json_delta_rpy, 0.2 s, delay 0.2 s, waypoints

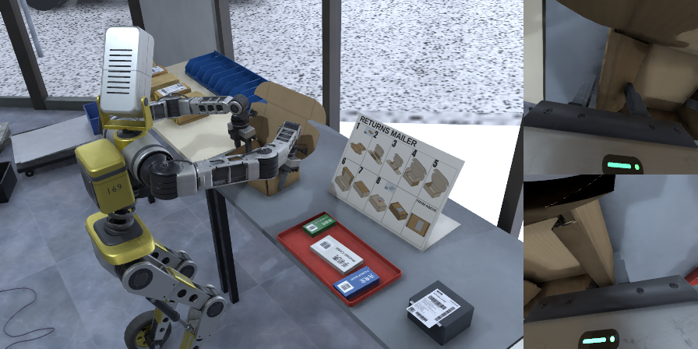R 492 -116 824, -34 -5 -94, 14 -99 0, 12. L 482 103 859, 1 -1 -100, 14 -99 1, 52. Base. Camera -350 -1436 1948, 42 71 -57, 83 -55 -7

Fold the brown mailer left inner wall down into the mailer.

{"right": {"position": {"x": -1.8, "y": -0.1, "z": -4.4}, "rotation": {"roll": 0.1, "pitch": 1.5, "yaw": 0.1}, "grip": 0.03}, "left": {"position": {"x": 1.1, "y": 1.7, "z": -6.0}, "rotation": {"roll": 0.2, "pitch": 0.2, "yaw": 0.1}}}
